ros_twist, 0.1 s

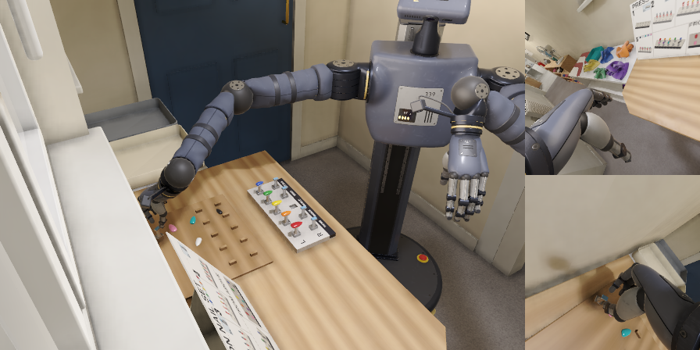R 505 -689 78, 0 0 -100, -36 -93 0, 9, tips 15 29 124, 16 64 125, 7 44 74, -10 40 66, -21 39 60. L 527 24 276, 0 0 -100, -100 0 0, 96, tips 15 12 123, 21 -106 124, 4 -106 125, -13 -107 122, -28 -104 102. Base. Camera 1306 -228 873, -79 -16 -59, -18 98 -2

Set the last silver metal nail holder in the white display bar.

right_twist: {linear: {x: -0.001, y: 0.004, z: -0.056}, angular: {x: 0.00, y: 0.00, z: 0.00}}
right_gripper: {position: 0.007}
right_thumb: {thumb_x: 0.001, thumb_y: 0.011, thumb_z: 0.000}
right_index: {index_x: 0.001, index_y: -0.015, index_z: -0.003}
right_middle: {middle_x: 0.000, middle_y: 0.000, middle_z: 0.000}
right_ring: {ring_x: 0.000, ring_y: 0.000, ring_z: 0.000}
right_little: {little_x: 0.000, little_y: 0.000, little_z: 0.000}
left_twist: {linear: {x: 0.000, y: 0.000, z: 0.000}, angular: {x: 0.00, y: 0.00, z: 0.00}}
left_gripper: {position: 0.096}
left_thumb: {thumb_x: 0.000, thumb_y: 0.000, thumb_z: 0.000}
left_index: {index_x: 0.000, index_y: 0.000, index_z: 0.000}
left_middle: {middle_x: 0.000, middle_y: 0.000, middle_z: 0.000}
left_ring: {ring_x: 0.000, ring_y: 0.000, ring_z: 0.000}
left_little: {little_x: 0.000, little_y: 0.000, little_z: 0.000}
cmd_vel: {linear: {x: 0.000, y: 0.000}, angular: {z: 0.00}}
